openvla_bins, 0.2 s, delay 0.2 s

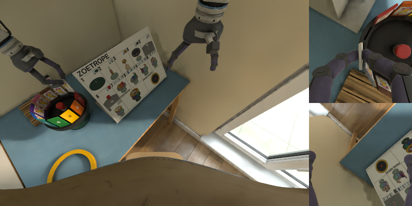R 119 -117 397, 0 50 86, -100 0 0, 126, tips 0 -74 146, 0 74 147. L -387 -94 502, 34 49 81, -15 87 -46, 0, tips 0 8 146, 0 -7 146. Base. Camera 1328, 0 -50 -86

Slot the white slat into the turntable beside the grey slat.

128 128 128 128 128 128 255 128 128 128 128 128 128 128 128 128 128 128 128 0 128 128 128 128 128 128 128 128 128
